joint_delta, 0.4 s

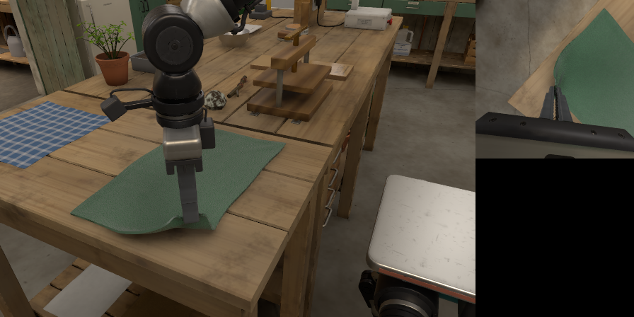R joints -34 64 6 59 -7 57 5, 541 393 898, 0 0 -100, 58 -82 0, 5. Torso joints 274. Camera 265 761 1280, 39 -76 -53, -90 -44 -2

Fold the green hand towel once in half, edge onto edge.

R524417476596532488585498
